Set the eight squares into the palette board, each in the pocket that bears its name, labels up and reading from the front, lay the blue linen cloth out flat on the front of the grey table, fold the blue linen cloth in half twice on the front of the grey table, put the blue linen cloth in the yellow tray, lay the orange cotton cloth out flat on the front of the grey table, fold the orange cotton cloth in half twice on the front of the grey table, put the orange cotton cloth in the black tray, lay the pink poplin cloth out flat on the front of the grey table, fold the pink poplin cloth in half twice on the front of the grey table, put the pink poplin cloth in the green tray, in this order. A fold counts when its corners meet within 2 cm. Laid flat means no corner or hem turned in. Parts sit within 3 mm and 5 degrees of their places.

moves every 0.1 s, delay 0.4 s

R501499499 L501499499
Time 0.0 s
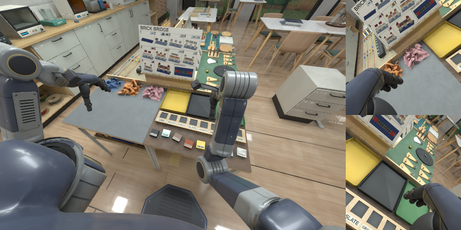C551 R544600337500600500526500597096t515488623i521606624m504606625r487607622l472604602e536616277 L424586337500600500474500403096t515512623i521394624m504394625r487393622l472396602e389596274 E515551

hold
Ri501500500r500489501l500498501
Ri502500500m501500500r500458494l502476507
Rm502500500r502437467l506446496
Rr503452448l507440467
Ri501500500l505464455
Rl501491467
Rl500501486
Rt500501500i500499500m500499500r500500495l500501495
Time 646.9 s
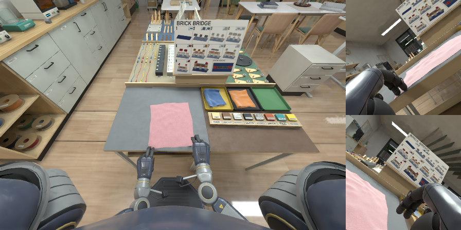C554 R529650306500573568500432573030t515524624i524569626m506569625r490541566l478539559e582614196 L472669295500573569500569427066t515493624i524412625m506412625r490460566l479461560e414615202 E500554

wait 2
L501498500i499504500
L501495500m500503500
L501491500i500503501m500502501
L501488501i500500501m499500500
L501486504i501498500e502496494
L502486507
L502489510m500499500
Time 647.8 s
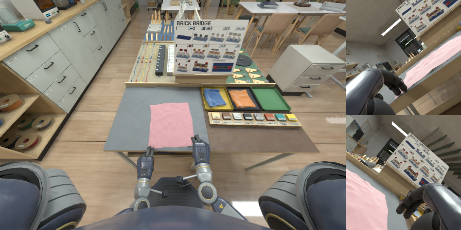C554 R529650306500573568500432573030t515524624i524569626m506569625r490541566l478539559e582614196 L472668295500573569500569427064t515493624i523415625m507414625r490460566l479461560e414615201 E500554

L502492511
L501496510
L501498508
hold
hold
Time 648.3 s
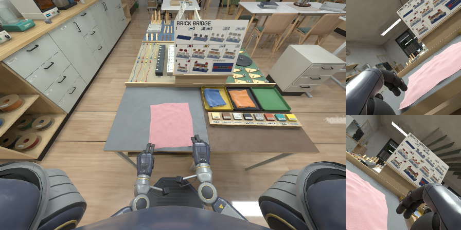C554 R529650306500573568500432573030t515524624i524569626m506569625r490541566l478539559e582614196 L473662298500573568500568427064t515493624i524413625m506414625r490460566l479461560e415614199 E500554

hold
hold
R500502498t500496500i500505499m500505500 L500501500
R499504497t500487500i500513499m500513500 L499502500
R498507495t500483500i500517500m500517500 L499503500
R498509493 L500505499
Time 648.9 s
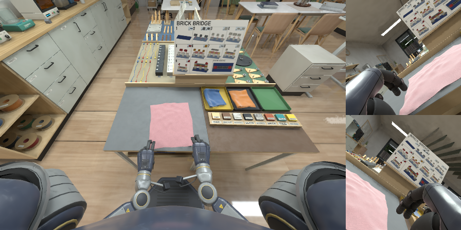C554 R529650306500573568500432573030t515524624i524569626m506569625r490541566l478539559e582614196 L473661301500573568500568427065t515493624i524413625m506413625r490460566l479461560e416615200 E500554

R499513494 L500506500
R499515496 L500506500
R500515498 L500505500
R500515499 L501506500
R500515501 L501506500
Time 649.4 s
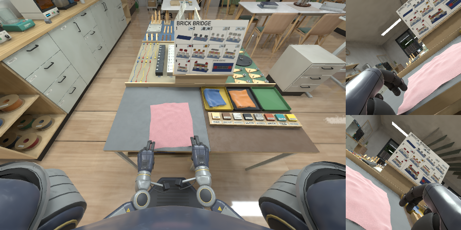C554 R529654304500573568500432573064t515508624i524586625m506586625r490541566l478539559e583614196 L473663301500573568500568427065t515493624i524413625m506413625r490460566l479461560e416615200 E500554

R500515502 L501506500
R501514505 L500506499
R501513508 L499506499
R499511508 L499505500
R499510505 L500505500
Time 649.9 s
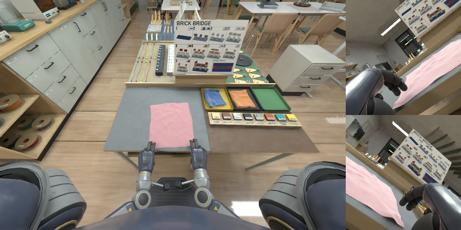C554 R528662303500573568500432573066t515507624i524587625m506587625r490541566l478539559e583616199 L473666301500573568500568427065t515493624i524413625m506413625r490460566l479461560e416616202 E500554

R499508502 L500504500
R500506501 L500502500
hold
L500501500i499501500
R500501500i499499500m500499501
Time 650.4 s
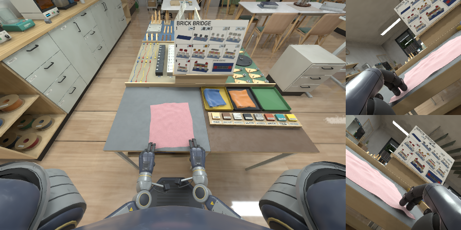C554 R528669306500573568500432573066t515507624i524587625m506587625r490541566l478539559e582620203 L473669301500573568500568427065t515493624i524413625m506413625r490460566l479461560e417617203 E500554

hold
Ri499498500
R500501499m500498500 L500501499m501501500
R500501497 L500501498i500502500
R500501494 L500501497
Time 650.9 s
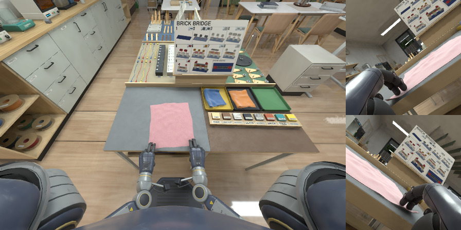C554 R528669307500573568500432573067t515506624i524588625m506588626r490541566l478539559e582620203 L473669301500573569500569427066t515493624i523412625m506412625r490460566l479461560e417618203 E500554

R500501492 L500501496m500502500
R500501491i500497500m500497500 L501501495
R500501491 L501500495i500503500
R500501490 L500500495
R500501489 L499501495m499502500
R500501489 L499501494m499502500
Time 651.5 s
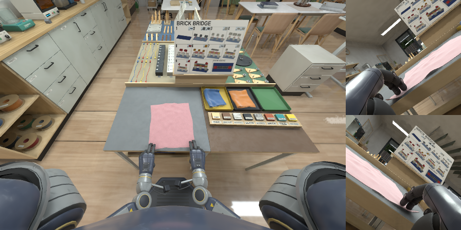C554 R528669304500573568500432573067t515506624i523588625m506588626r490541566l478539559e582619203 L473669300500573569500569427066t515493624i524412625m507412625r490460566l479461560e416617203 E500554

R500501489i501497500e501496494 L500501494
R500501489i501497501m500497499 L500501495
R501501490 L500501496i500503501m500503500
R501502492 L500501497
R500502495m500497500 L500501497
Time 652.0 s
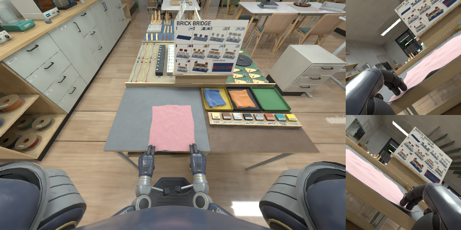C554 R528669299500573569500431573066t515506624i523587625m506588626r490541566l478539559e584617201 L473669297500573569500569427065t515493624i524413625m506413625r490460566l479461560e415616202 E500554

R500502497i499496500
R500502498 Li500504500
Lm501502500
hold
hold
